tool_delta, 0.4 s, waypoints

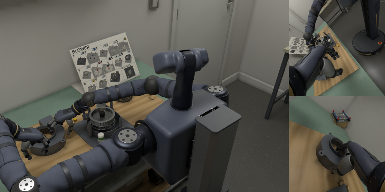R -385 981 1100, -26 96 -6, -94 -26 -23, 62, tips 15 8 124, 24 85 125, 6 85 126, -10 40 66, -21 39 60. L -402 864 841, 0 100 0, -81 0 -59, 40, tips 15 -19 124, 24 -74 125, 6 -75 125, -10 -41 66, -22 -39 60. Base. Camera 1050, 1 57 82, 100 -2 0

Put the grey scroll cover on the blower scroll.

R500500500500500500485t500508500i500491500m500491500r500500500l500500500 Lt500500500i500500500m500500500r500500499l500500500 B500500500
